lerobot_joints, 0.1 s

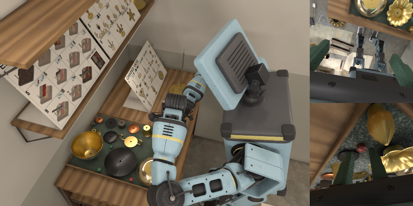R joints 71 49 -90 123 -145 56 43, 402 -120 46, 39 36 -85, -68 73 0, 28. L joints 119 40 -66 122 117 -111 89, 327 165 410, 0 0 -100, 0 -100 0, 110. Torso joints 483. Base. Camera 235 755 1274, 18 -65 -74, -97 -26 -1
{"right_j1.pos": 70.8, "right_j2.pos": 48.8, "right_j3.pos": -90.0, "right_j4.pos": 123.5, "right_j5.pos": -145.3, "right_j6.pos": 56.0, "right_j7.pos": 42.6, "right_grip.pos": 25, "left_j1.pos": 118.6, "left_j2.pos": 40.3, "left_j3.pos": -66.3, "left_j4.pos": 122.0, "left_j5.pos": 116.9, "left_j6.pos": -110.8, "left_j7.pos": 88.9, "left_grip.pos": 100, "t1.pos": 482.6, "forward.pos": 0.0, "left.pos": 0.0, "turn_left.pos": 0.0}

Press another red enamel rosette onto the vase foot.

{"right_j1.pos": 70.4, "right_j2.pos": 48.1, "right_j3.pos": -90.0, "right_j4.pos": 122.4, "right_j5.pos": -145.6, "right_j6.pos": 55.6, "right_j7.pos": 42.5, "right_grip.pos": 25, "left_j1.pos": 118.6, "left_j2.pos": 40.3, "left_j3.pos": -66.3, "left_j4.pos": 121.9, "left_j5.pos": 116.9, "left_j6.pos": -110.8, "left_j7.pos": 88.8, "left_grip.pos": 100, "t1.pos": 482.6, "forward.pos": 0.1, "left.pos": 0.0, "turn_left.pos": 0.0}
